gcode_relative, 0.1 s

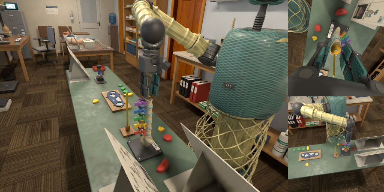R 701 -94 1041, 0 0 -100, 99 -15 0, 34. Base. Camera 1103 365 1316, -57 -70 -44, -78 62 3

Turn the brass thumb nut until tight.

G91 G1 X0.0 Y0.0 Z0.0 A0.0 B0.1 C10.8 S33.6
